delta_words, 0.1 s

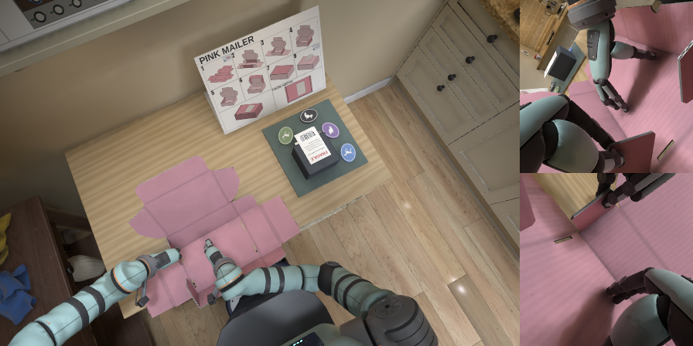R -141 1054 13, 1 100 -1, -60 1 80, 81, tips 13 -11 103, 18 89 104, 4 89 106. L -261 991 19, -9 98 16, -88 0 -48, 0, tips 13 -33 104, 14 -43 105, 5 -38 53. Base. Camera 1940, 0 96 27, 100 0 0

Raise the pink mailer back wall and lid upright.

R right 2 down 9 near 1 tipnear 2 tipright 1t499499500i500500500m500496502 L right 8 down 6 near 16 tipaway 5 tipleft 3t503481492i503518491m500500500 B500500500
